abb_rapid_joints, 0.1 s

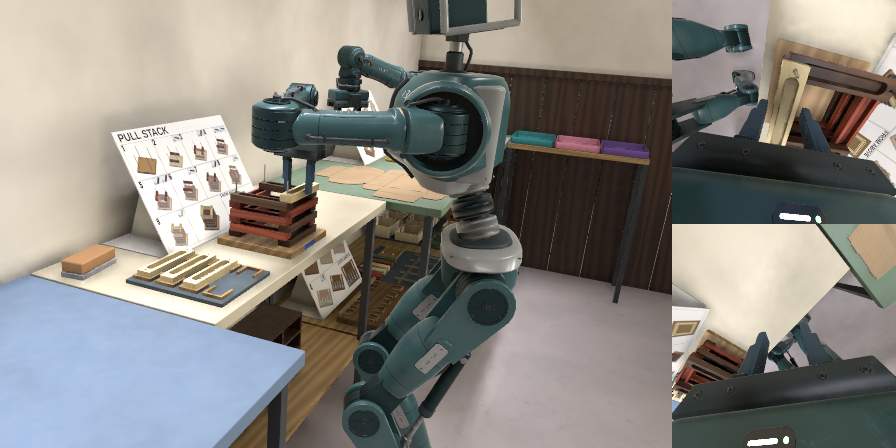R joints 114 86 -91 133 -73 106 -79, 292 -333 232, 1 -1 -100, -79 -62 0, 45. L joints 90 21 -86 113 91 -94 -14, 358 24 149, 0 0 -100, 96 -27 0, 45. Torso joints 361. Base. Camera 108 1356 493, 11 -95 -30, -99 -13 6
T_ROB_R: MoveAbsJ [114.0,85.8,-90.7,132.7,-73.0,105.7,-78.9], vmax, fine, tool0;
T_ROB_R: g_MoveTo 44.7;
T_ROB_L: MoveAbsJ [89.5,21.2,-85.6,112.7,91.3,-94.3,-13.8], vmax, fine, tool0;
T_ROB_L: g_MoveTo 44.7;
Set_torso [361.4];
Set_base [0.0,0.0,0.0];

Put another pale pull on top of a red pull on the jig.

T_ROB_R: MoveAbsJ [114.0,85.7,-90.7,132.7,-73.0,105.7,-78.8], vmax, fine, tool0;
T_ROB_L: MoveAbsJ [91.2,23.1,-83.6,113.0,93.8,-96.1,-15.2], vmax, fine, tool0;
